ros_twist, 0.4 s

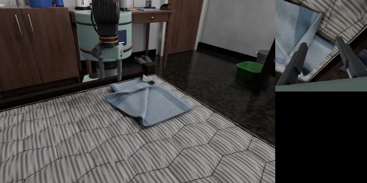R 528 -192 637, 1 0 -100, -70 -71 0, 56. Camera 1078 -413 914, -74 46 -50, 52 86 2

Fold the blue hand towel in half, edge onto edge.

twist: {linear: {x: 0.018, y: -0.017, z: -0.027}, angular: {x: 0.00, y: 0.00, z: -0.67}}
gripper: {position: 0.051}
